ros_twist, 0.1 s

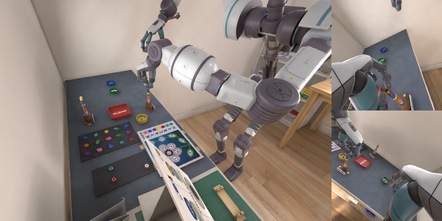R 483 -497 262, 0 0 -100, 100 0 0, 119, tips 21 -13 152, 30 130 154, 6 130 155. L 683 -245 145, 0 0 -100, -26 97 0, 0, tips 15 -47 134, 36 -68 137, 9 -55 88. Base. Camera 1036 446 557, -46 -66 -59, -83 55 3

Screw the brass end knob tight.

right_twist: {linear: {x: 0.000, y: 0.000, z: 0.000}, angular: {x: 0.00, y: 0.00, z: 0.00}}
right_gripper: {position: 0.119}
right_thumb: {thumb_x: 0.000, thumb_y: 0.000, thumb_z: 0.000}
right_index: {index_x: 0.000, index_y: 0.000, index_z: 0.000}
right_middle: {middle_x: 0.000, middle_y: 0.000, middle_z: 0.000}
left_twist: {linear: {x: 0.000, y: 0.000, z: 0.000}, angular: {x: 0.00, y: 0.00, z: 0.00}}
left_gripper: {position: 0.000}
left_thumb: {thumb_x: -0.003, thumb_y: 0.013, thumb_z: -0.002}
left_index: {index_x: 0.006, index_y: -0.014, index_z: -0.002}
left_middle: {middle_x: 0.000, middle_y: 0.000, middle_z: 0.000}
cmd_vel: {linear: {x: 0.000, y: 0.000}, angular: {z: 0.00}}
